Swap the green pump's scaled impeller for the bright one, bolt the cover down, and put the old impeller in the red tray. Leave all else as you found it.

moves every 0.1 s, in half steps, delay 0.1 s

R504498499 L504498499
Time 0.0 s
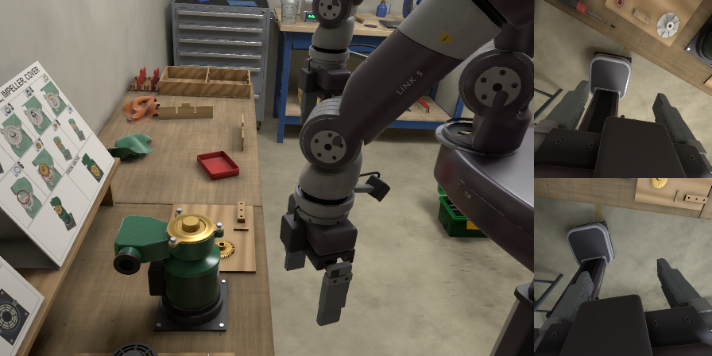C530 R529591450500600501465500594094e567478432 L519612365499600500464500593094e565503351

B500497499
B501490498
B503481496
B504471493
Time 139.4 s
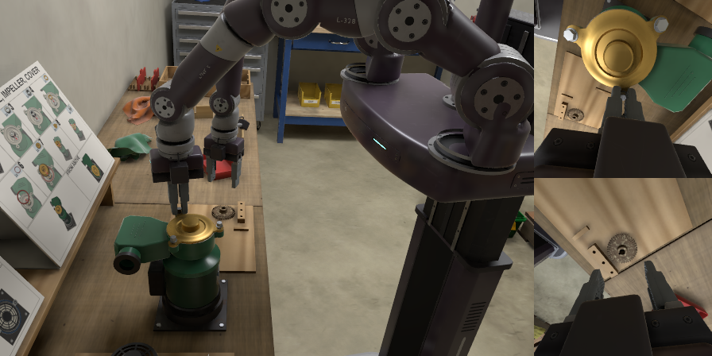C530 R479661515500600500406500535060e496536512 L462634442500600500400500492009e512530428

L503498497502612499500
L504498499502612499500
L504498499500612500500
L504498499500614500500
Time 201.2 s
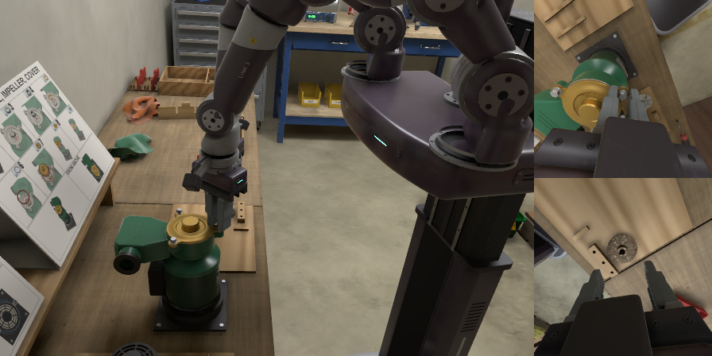C530 R479661515500600500406500535060e496536512 L483634430500600500592500460017e519518422

L504498499500388500500
L502498499500388500500
L502498499500386500500
L502498499500386500500
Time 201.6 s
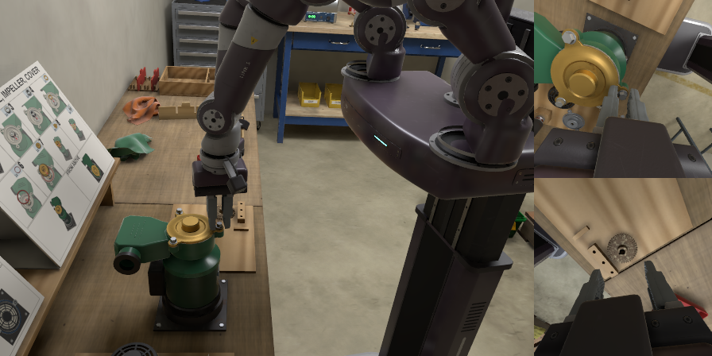C530 R479661515500600500406500535060e496536512 L483634431500600500590500544017e519518422

L504498499500386500500
L503498497500388500500
L501500497500388500500
L502500499500386500500
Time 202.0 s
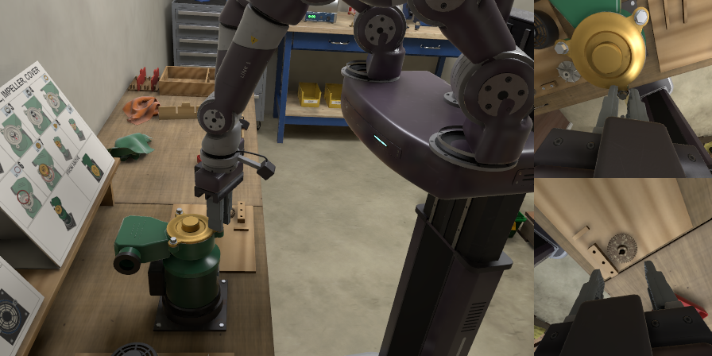C530 R479661515500600500406500535060e496536512 L483634430499600500534500594017e519517422

L504498499500388500500
L504498499500386500500
L504498499500388500500
L502498499500388500500
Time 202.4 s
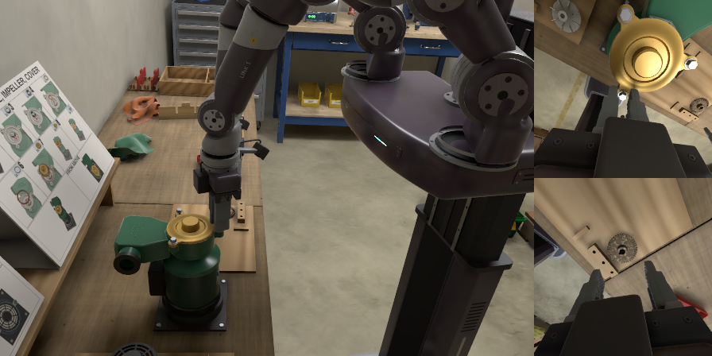C530 R479661515500600500406500535060e496536512 L483634431500600500440500580017e519517422

L501498497500386500500
L501498497500386500500
L502498499500388500500
L504498499500386500500
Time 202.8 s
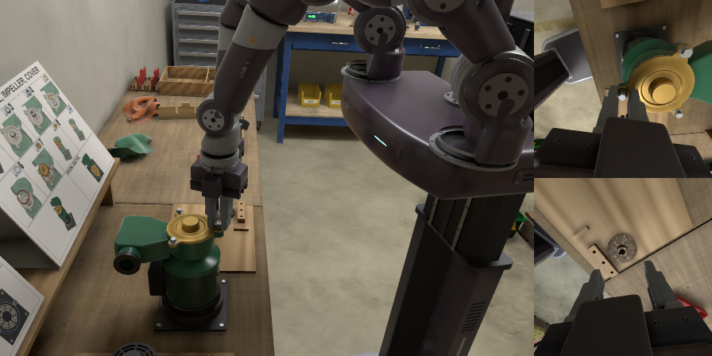C530 R479661515500600500406500535060e496536512 L483634431500600500400500506017e519518422

L504498499500386500500
L502498499500396500500
L502498499500436500500
L503498497498478501483
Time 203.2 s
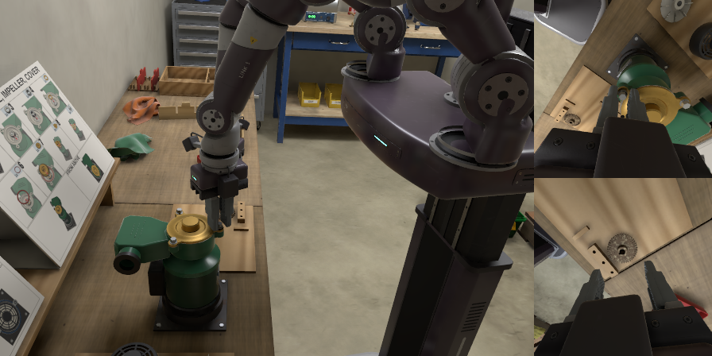C530 R479661515500600500406500535060e496536512 L483634431500600500421501439017e518518422

hold
L502500499501500502500
hold
L502500499500508500500
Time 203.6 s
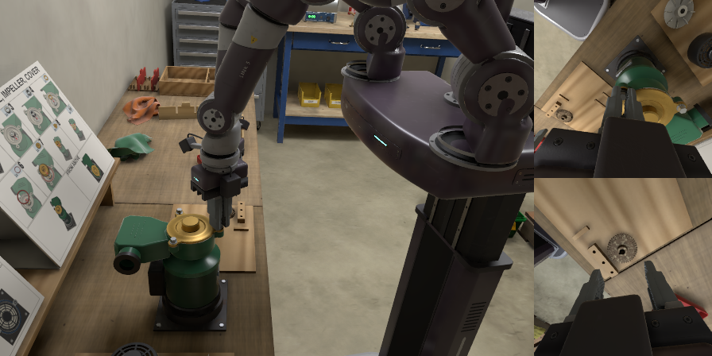C530 R479661515500600500406500535060e496536512 L483634431500600500422500438009e519517422

L502500499500550500500
L502500499500592500500
L502500499500610500500
L502500499502614499500
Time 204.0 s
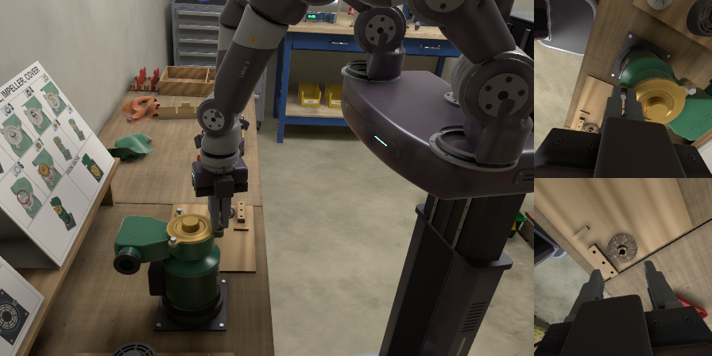C530 R479661515500600500406500535060e496536512 L483634431500600500402500481009e519517423

L502500499502614499500
L504500499500612500500
L504500499500614500500
L504500499502614499500
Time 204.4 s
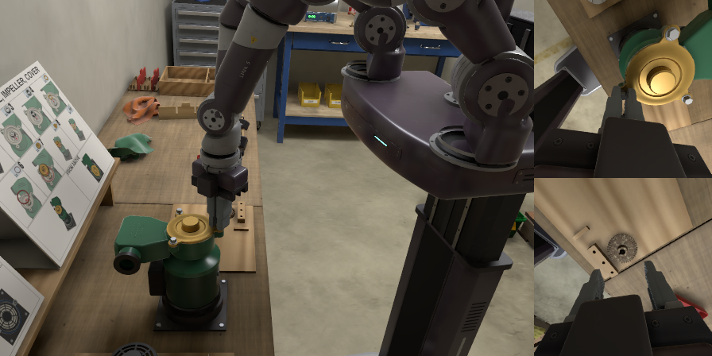C530 R479661515500600500406500535060e496536512 L483634431500600500429500571009e519517423

L504500499502614499500
L504500499500614500500
L504500499500614500500
L504500499500614500500
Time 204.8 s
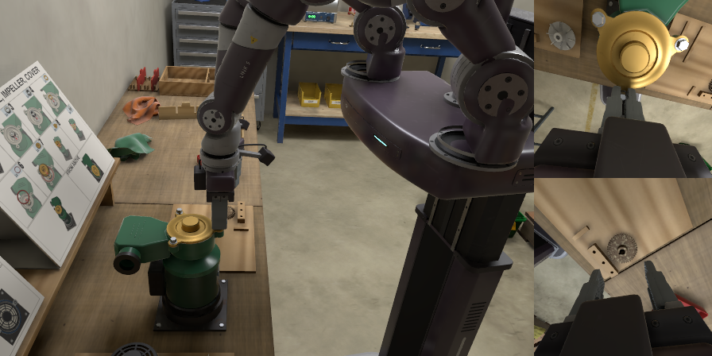C530 R479661515500600500406500535060e496536512 L483634431500600500509500600009e519517422

L504500499500614500500
L504500499500614500500
L503500497500614500500
L503500497500614500500
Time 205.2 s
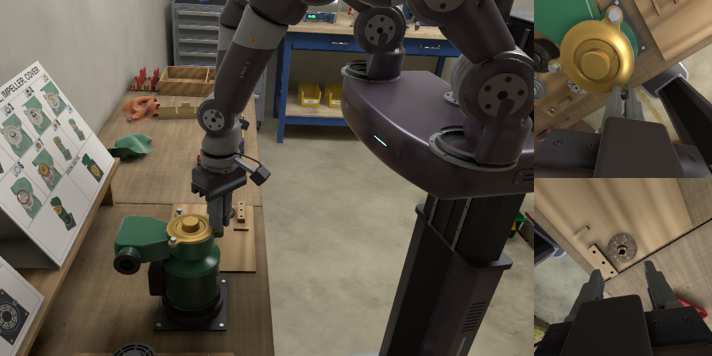C530 R479661515500600500406500535060e496536512 L483634431500600500575500566009e519518423

L503500497500614500500
L503500497500614500500
L503500497500614500500
L503500497500612500500
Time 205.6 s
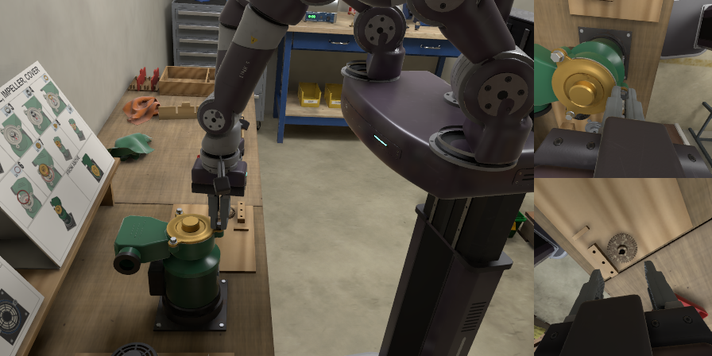C530 R479661515500600500406500535060e496536512 L483634431500600500599500484009e519518422

L501500497500612500500
L501500497500612500500
L501500497500614500500
L501500497500606500500
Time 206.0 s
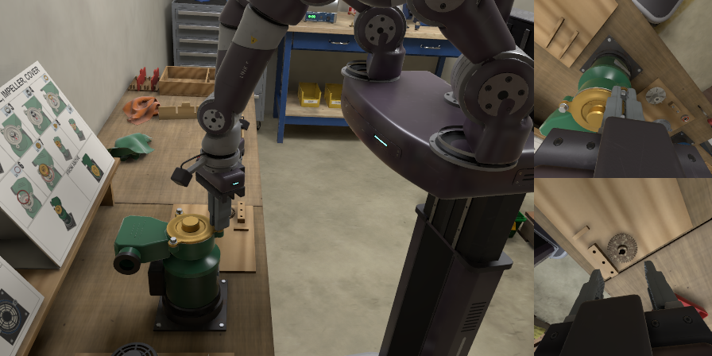C530 R479661515500600500406500535060e496536512 L483634431500600500552500414009e519518423

L501500497500566500500
hold
hold
hold
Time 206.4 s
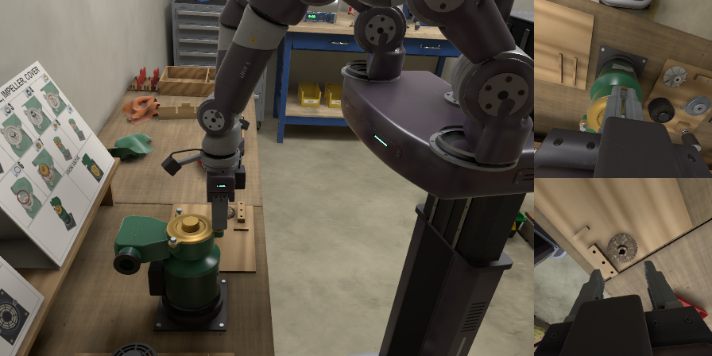C530 R479661515500600500406500535060e496536512 L483634431500600500514500401009e519518423

L501500497500500500514
L501500497500500500508
hold
hold
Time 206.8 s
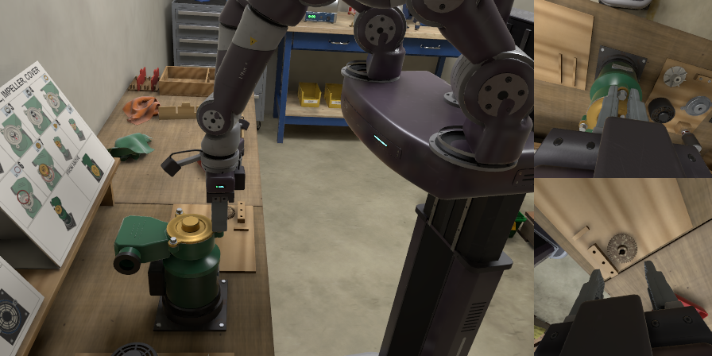C530 R479661515500600500406500535060e496536512 L483635430500600500514500401017e518518422

L504498501500474500500
L504498499500428500500
L502498499501396502500
L502498499501386502500
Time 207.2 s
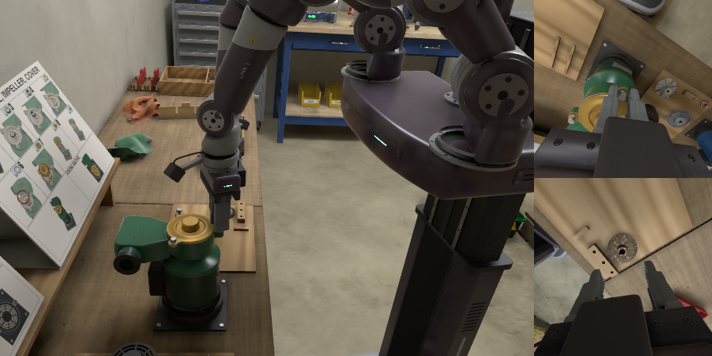C530 R479661515500600500406500535060e496536512 L483635431500600500557500418017e519518422

L504498499500386500500
L503498497499388498500
L501498497500386500500
L502498499500386500500
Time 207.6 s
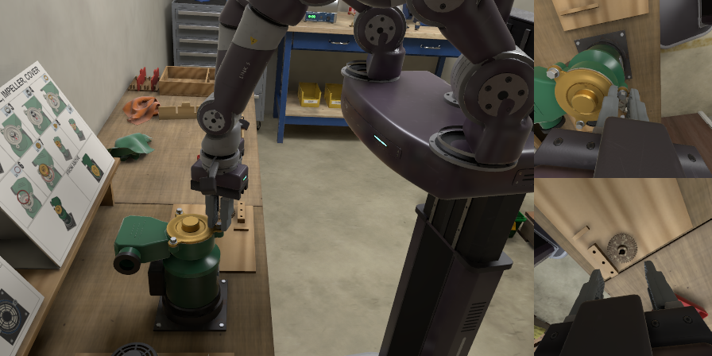C530 R479661515500600500406500535060e496536512 L483634430500600500598500481017e518518422

L504498499500386500500
L504498499500386500500
L502498499500388500500
L502498499500388500500
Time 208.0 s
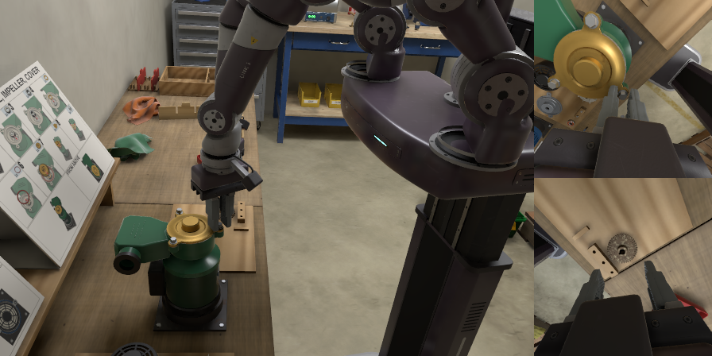C530 R479661515500600500406500535060e496536512 L483634431499600500570500571017e519518422

L504500499500386500500
L503500497500386500500
L501498497500388500500
L502498499500388500500
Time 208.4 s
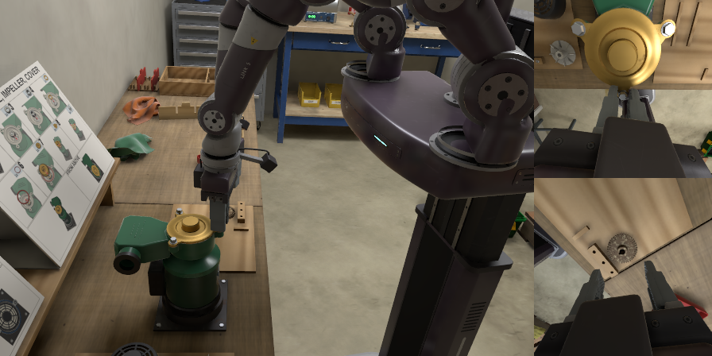C530 R479661515500600500406500535060e496536512 L483634430499600500491500600017e519518422

L504498499500388500500
L504498499500386500500
L502498499500386500500
L502498499500386500500
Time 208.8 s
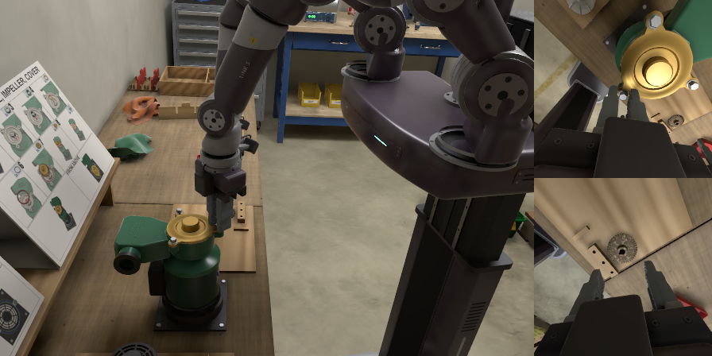C530 R479661515500600500406500535060e496536512 L483634431500600500425500566017e519518423

L501498497500386500500
L501498497500386500500
L502498499501386502500
L504498499499386503500
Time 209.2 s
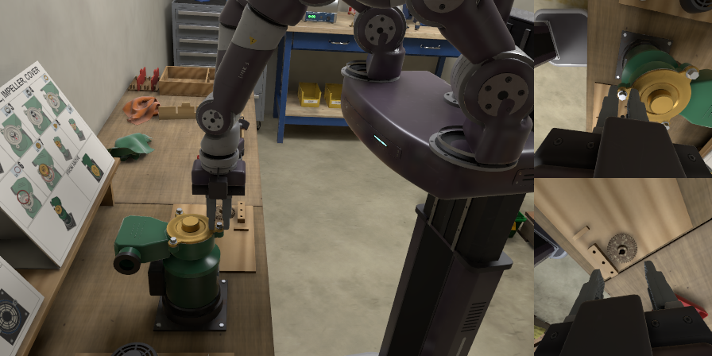C530 R479661515500600500406500535060e496536512 L483634431500600500404500474017e518518422

L504498499500414500500
L502498499500458500500
L501500497500490500483
hold
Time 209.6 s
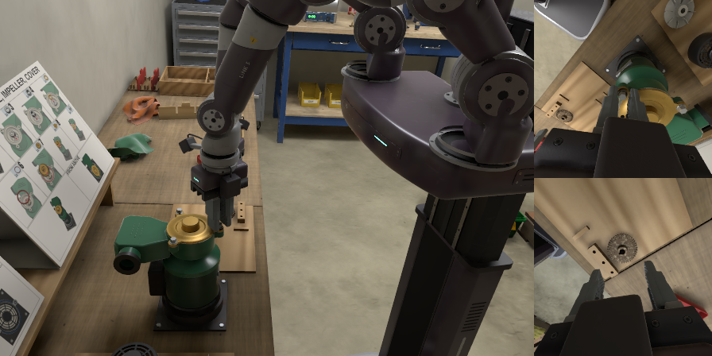C530 R479661515500600500406500535060e496536512 L483634431500600500422500438009e518518422

hold
hold
L504498499500526500500
L504498499500572500500
L504498499500604500500
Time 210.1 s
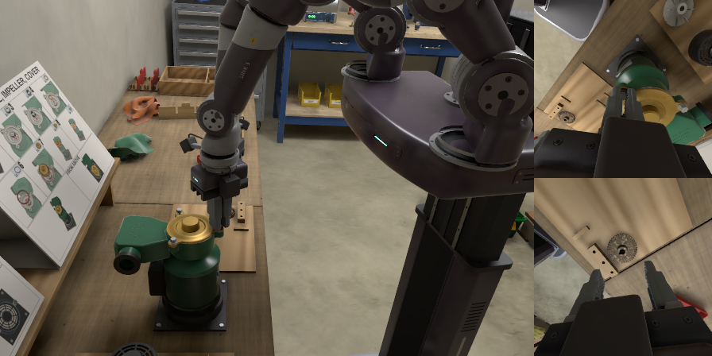C530 R479661515500600500406500535060e496536512 L483634431500600500417500445009e518518422

L504500499500612500500
L504500499500614500500
L504500499502614499500
L504500499502614499500
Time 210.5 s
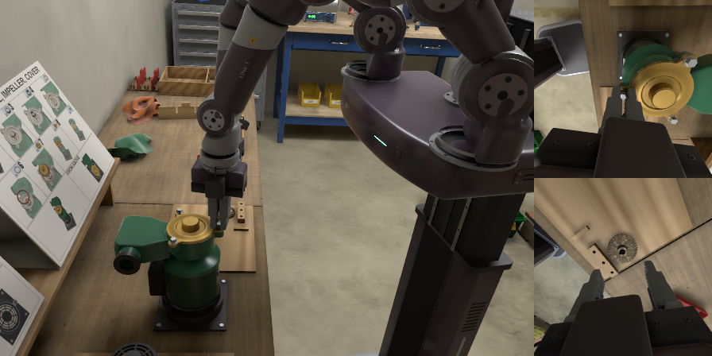C530 R479661515500600500406500535060e496536512 L483634431500600500403500524009e519518423

L503500497500614500500
L503500497500614500500
L504500499500614500500
L504500499500614500500
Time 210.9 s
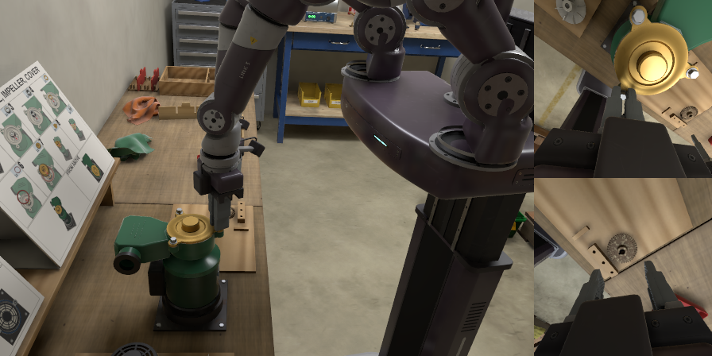C530 R479661515500600500406500535060e496536512 L483634431500600500466500594009e519518422

L504500499500614500500
L504500499500612500500
L504500499500614500500
L504500499500614500500
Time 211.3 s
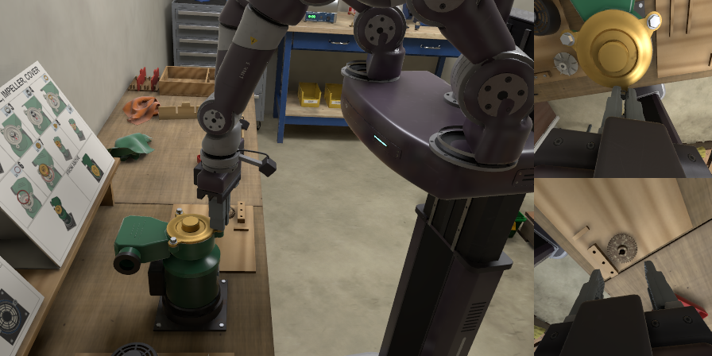C530 R479661515500600500406500535060e496536512 L483635431500600500550500586009e519518423

L504500499500612500500
L504500499500614500500
L504500499500614500500
L504500499500612500500
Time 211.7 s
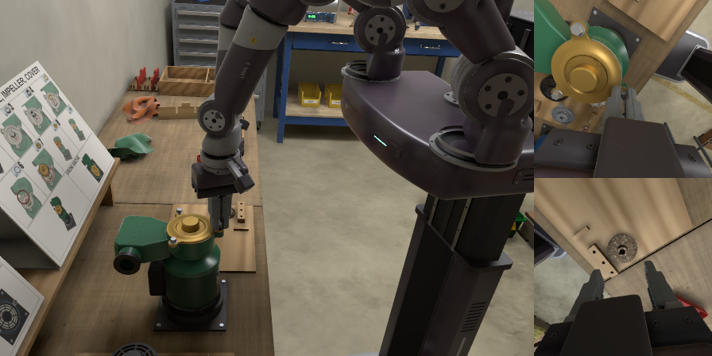C530 R479661515500600500406500535060e496536512 L483635431499600500599501517009e519518423

L504500499500612500500
L504500499500614500500
L504500499500612500500
L504500499500614500500
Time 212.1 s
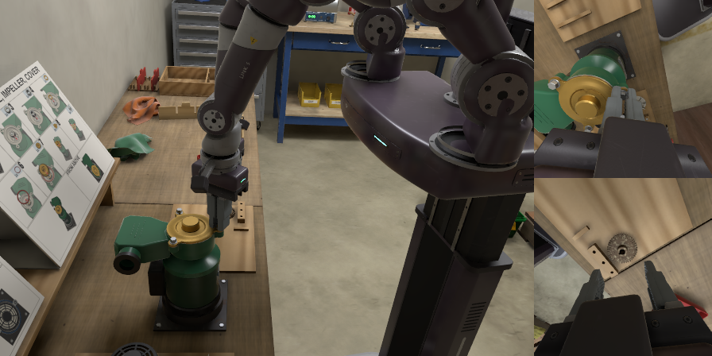C530 R479661515500600500406500535060e496536512 L483635431499600500577500436009e519518423

L504500499500614500500
L504500499500586500500
L504500499502542499500
hold
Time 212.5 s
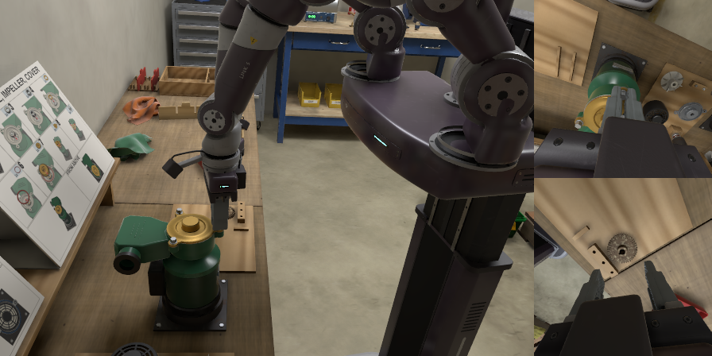C530 R479661515500600500406500535060e496536512 L483635431499600500516500401009e519518422

L504500499500500500500
hold
hold
L504500499500498500514
L504500499500498500508
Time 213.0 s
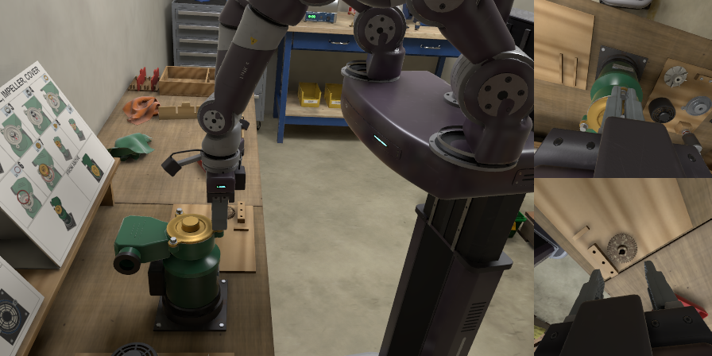C530 R479661515500600500406500535060e496536512 L483635431499600500514500401009e518518422

L501498497500500500500
hold
L502498499500474500500
L502498499500426500500
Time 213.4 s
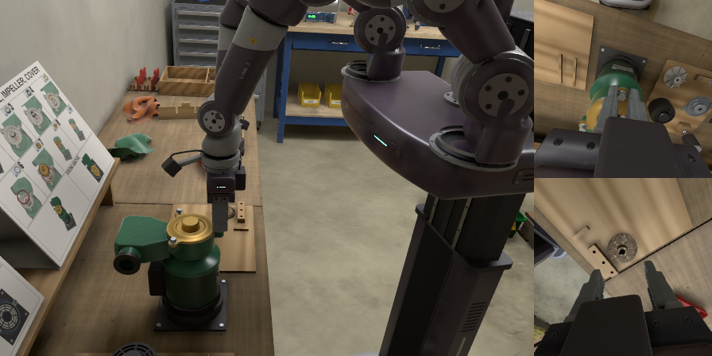C530 R479661515500600500406500535060e496536512 L483635430500600500517500401017e518518422

L502498499500396500500
L501498497500390500500
L501498497500388500500
L502498499498386501500
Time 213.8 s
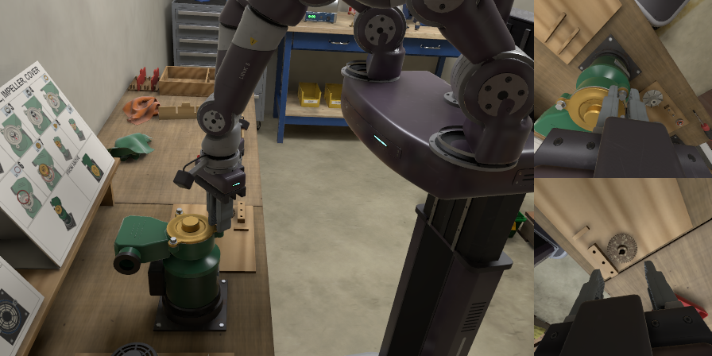C530 R479661515500600500406500535060e496536512 L483635430500600500581500441017e518518422

L502498499498388501500
L504500499500388500500
L504500499500386500500
L502498499500386500500
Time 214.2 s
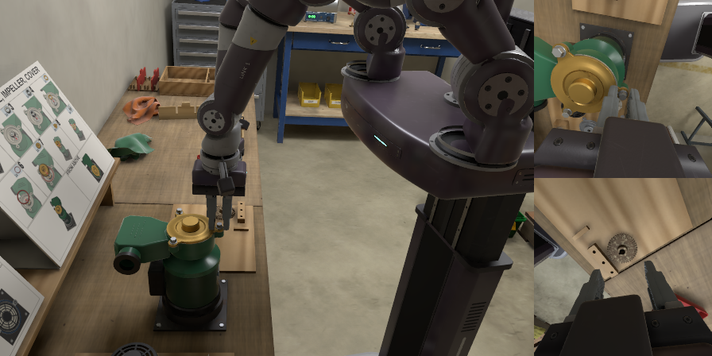C530 R479661515500600500406500535060e496536512 L483635431500600500599500513017e518518422

L501498497500386500500
L503498497500388500500
L504498499500388500500
L502498499500386500500
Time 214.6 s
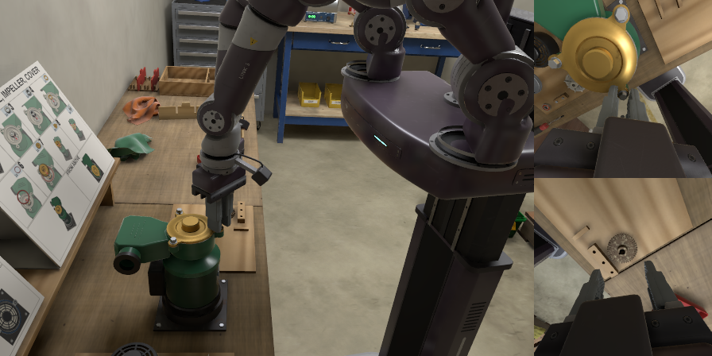C530 R479661515500600500406500535060e496536512 L483635430500600500544500590017e518518422

L502498499500386500500
L502498499500386500500
L502498499500388500500
L503498497500388500500
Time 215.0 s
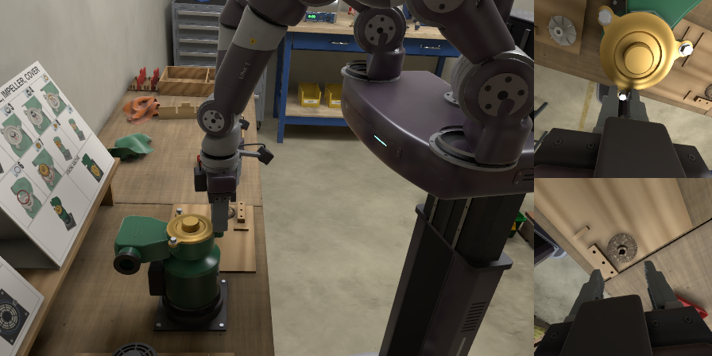C530 R479661515500600500406500535060e496536512 L483635431500600500469500595017e518518423

L503498497500388500500
L502498499500386500500
L502498499500388500500
L502498499498388501500
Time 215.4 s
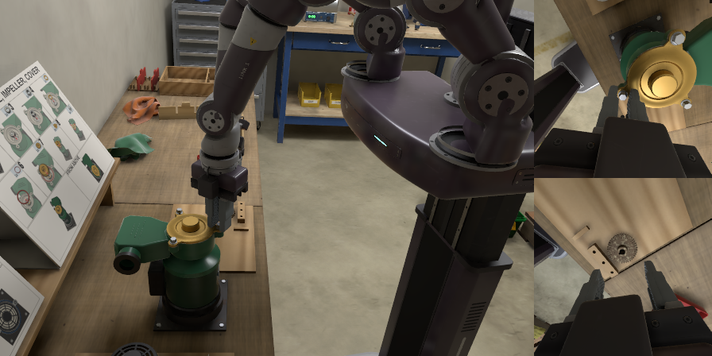C530 R479661515500600500406500535060e496536512 L483635431500600500404500527017e518518422

L504498499498386501500
L504498499501386502500
L501500497501414502500
L501500497500458500500
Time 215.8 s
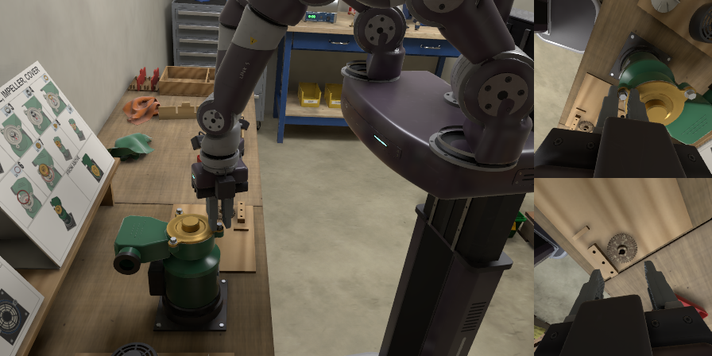C530 R479661515500600500406500535060e496536512 L483635431500600500411500454017e518518422

L504498499500490500483
hold
hold
hold
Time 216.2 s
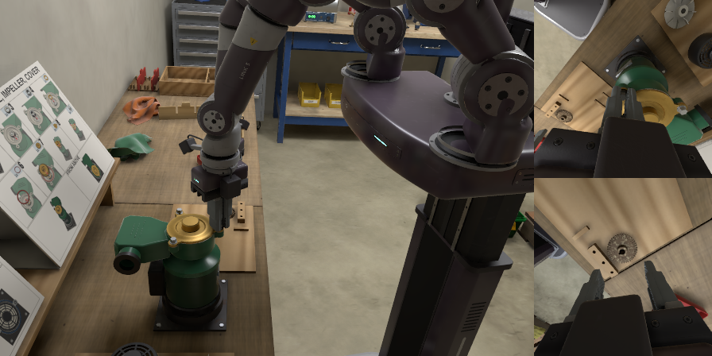C530 R479661515500600500406500535060e496536512 L483635430500600500422500438009e518518422

L502498499500526500500
L502498499500568500500
L502498499500596500500
L502498499500606500500
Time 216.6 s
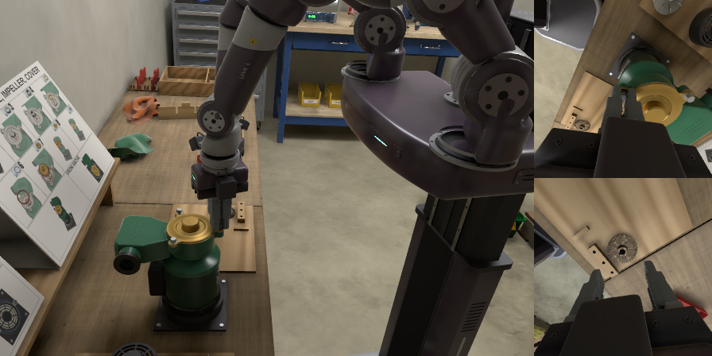C530 R479661515500600500406500535060e496536512 L483635430500600500403500478009e518518423

L502498499500608500500
L504498499502606499500
L504498499502606499500
L504498499500606500500
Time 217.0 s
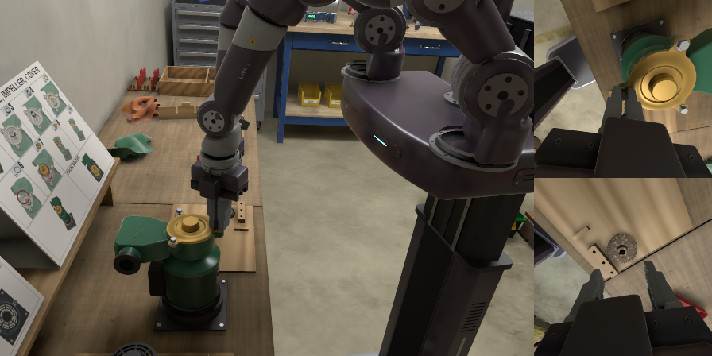C530 R479661515500600500406500535060e496536512 L483635430500600500417500556009e518518422

L504498499500606500500
L504498499500608500500
L504498499500606500500
L504498499500606500500
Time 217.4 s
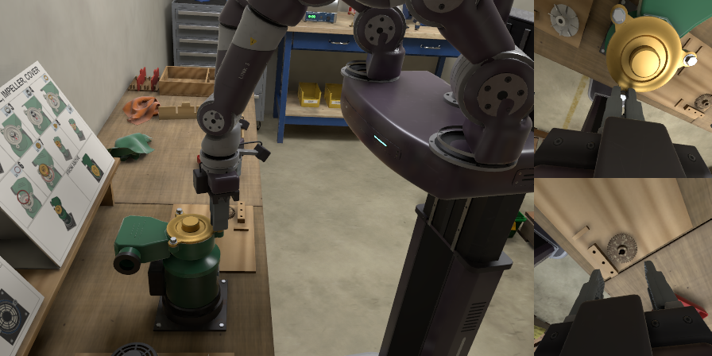C530 R479661515500600500406500535060e496536512 L483635431500600500485500599009e518518423

L504498499500606500500
L504498499500606500500
L504498499500608500500
L504498499500606500500
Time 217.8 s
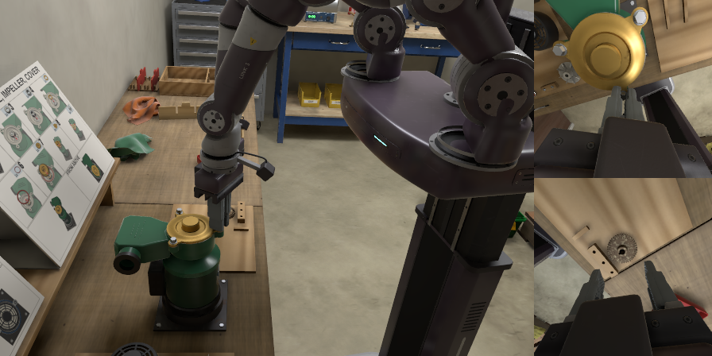C530 R479661515500600500406500535060e496536512 L483635431499600500562500578009e518518423

L503498497500606500500
L503498497500606500500
L503498497500604500500
L503498497500606500500
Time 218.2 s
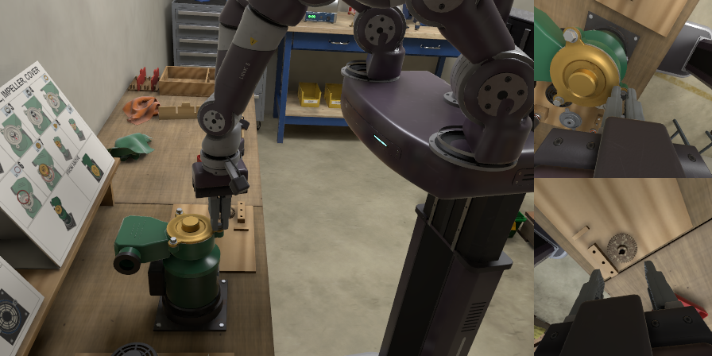C530 R479661515500600500406500535060e496536512 L483635431499600500600501508009e518518422

L503498497500606500500
L503498497500606500500
L503498497500606500500
L503498497500608500500
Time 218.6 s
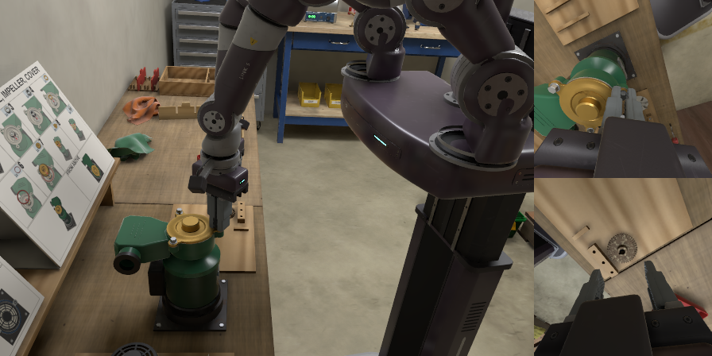C530 R479661515500600500406500535060e496536512 L483635431500600500574500433009e518518422

L503498497500582500500
L504498499500540500500
L504498499
hold
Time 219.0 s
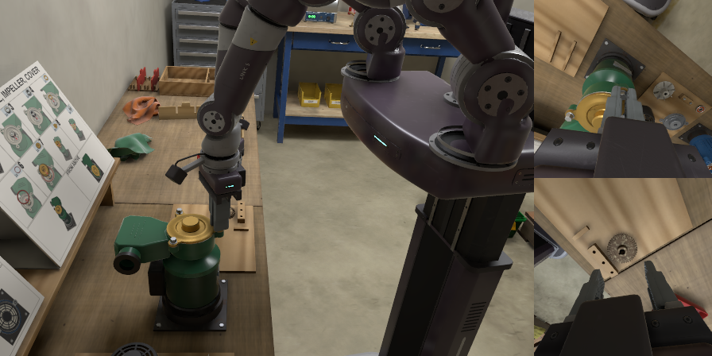C530 R479661515500600500406500535060e496536512 L483635431500600500544500410009e518518422

hold
L504498499500500500515
L504498499500500500507
hold
hold
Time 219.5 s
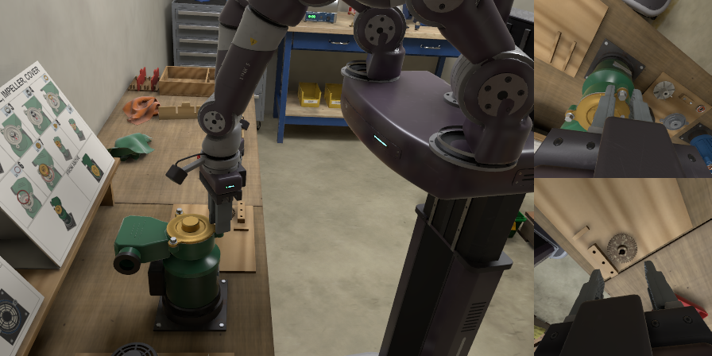C530 R479661515500600500406500535060e496536512 L483635431500600500544500410016e518518422

L501492497500482500500
L501478497500452500500
L501466497500426500540
L501460496500410500540
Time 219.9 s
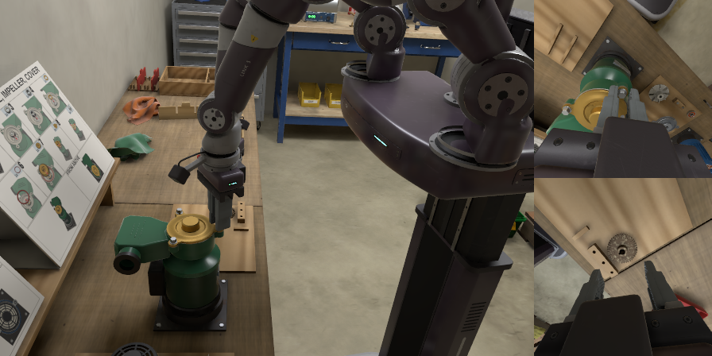C530 R479661515500600500406500535060e496536512 L483632430500600500565500424019e520515422

L501462489500402500540
L502466480500402500538
R502504499 L499470471499402498500
R502514499 L499476465499402498500
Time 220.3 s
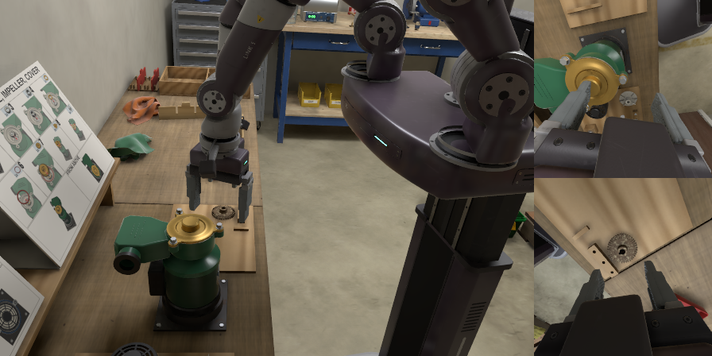C530 R479661515500600500406500535060e496537512 L483624427499600500599501488094e522509419

R503526497 L498480463500402500500
R504540499 L498482461500400500500
R504542499 L498484463500406500500
R504532499 L500486468499418498500
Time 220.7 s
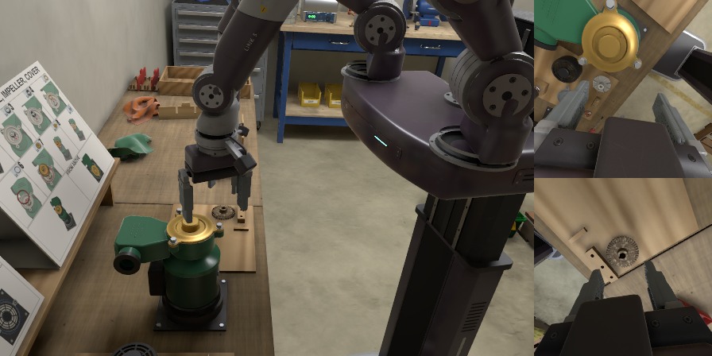C530 R479669515500600500406500535060e494544512 L482620419499600500580500560094e523506414

R504518499 L501488477499440498500
R504506499 L501494489498472501500
hold
hold
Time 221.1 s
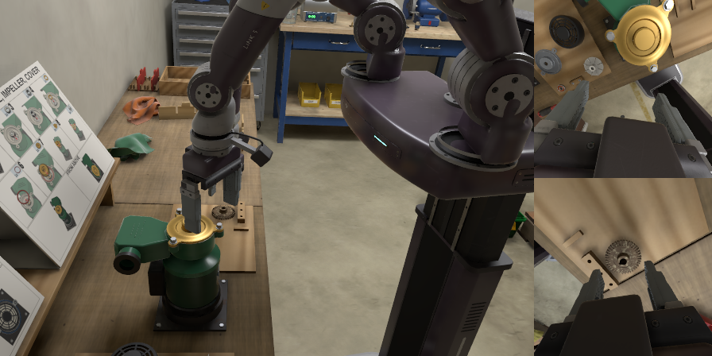C530 R479672515500600500406500535060e494547512 L481618415500600500553500585094e524506412

hold
R502510499500500500476 Le506506500
R501522497
R501528497
